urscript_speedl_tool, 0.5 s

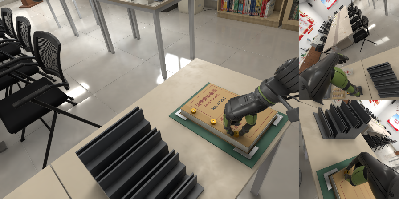R 176 518 389, -1 100 0, -98 -1 18, 4, tips 15 33 124, 17 59 125, 7 45 69, -10 41 62, -21 40 57. L -151 27 219, 0 100 0, 84 0 -54, 96, tips 15 12 123, 21 -106 124, 4 -106 125, -13 -107 122, -28 -104 102. Camera 567, -11 66 74, 99 16 0

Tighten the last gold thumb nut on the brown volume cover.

speedl(in_tool([0.000, 0.000, 0.000, 0.00, 0.00, 0.00]), a=5) # right
rq_move(227) # right
set_thumb([-0.023, -0.039, 0.011]) # right
set_index([0.008, 0.039, 0.011]) # right
set_middle([0.000, 0.000, 0.000]) # right
set_ring([0.000, 0.000, 0.000]) # right
set_little([0.000, 0.000, 0.000]) # right
speedl(in_tool([0.000, 0.000, 0.000, 0.00, 0.00, 0.00]), a=5) # left
rq_move(0) # left
set_thumb([0.000, 0.000, 0.000]) # left
set_index([0.000, 0.000, 0.000]) # left
set_middle([0.000, 0.000, 0.000]) # left
set_ring([0.000, 0.000, 0.000]) # left
set_little([0.000, 0.000, 0.000]) # left
